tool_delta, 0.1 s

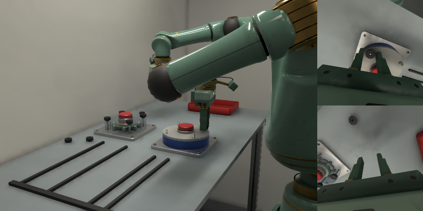R 16 272 1322, 0 100 0, 74 0 67, 36. L 150 313 1023, 0 100 0, -33 0 -94, 31. Base. Camera 1195, 0 24 97, 100 0 0

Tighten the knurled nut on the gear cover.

L500499500500500450500 B500500500
